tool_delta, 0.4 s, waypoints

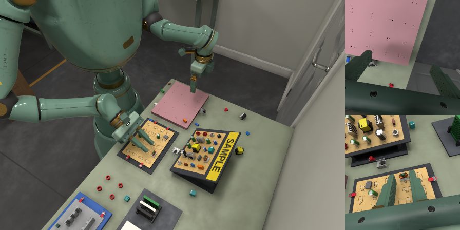R -80 727 432, 71 57 -42, -51 0 -86, 25. L 125 688 726, 0 100 0, 51 0 86, 110. Base. Camera 1585, 1 79 62, 100 -1 0

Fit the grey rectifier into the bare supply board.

R503501496500500500500 L500500500
